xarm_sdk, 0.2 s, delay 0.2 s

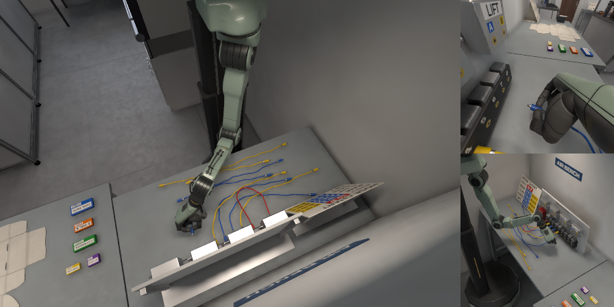R 500 -380 937, 45 8 -89, -20 -96 -18, 0, tips 22 44 128, 24 68 131, 8 54 76, -13 52 68. Base. Camera 731 -271 1968, -46 16 -87, 36 93 -1
arm.set_servo_cartesian([500.0, -379.6, 936.8, -168.4, -24.4, -16.8])
arm.set_gripper_position(0)
arm.move_thumb(21.8, 44.2, 127.9)
arm.move_index(24.4, 68.5, 130.6)
arm.move_middle(8.2, 53.7, 75.7)
arm.move_ring(-13.5, 52.2, 67.6)
base.move(0.0, 0.0, 0.0)

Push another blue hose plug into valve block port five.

arm.set_servo_cartesian([544.1, -345.6, 921.6, -166.8, -25.4, -4.3])
arm.move_thumb(25.9, 65.9, 115.7)
arm.move_index(29.4, 47.3, 116.4)
arm.move_middle(8.2, 53.7, 75.6)
arm.move_ring(-13.5, 52.3, 67.6)
base.move(0.1, 0.0, 0.0)
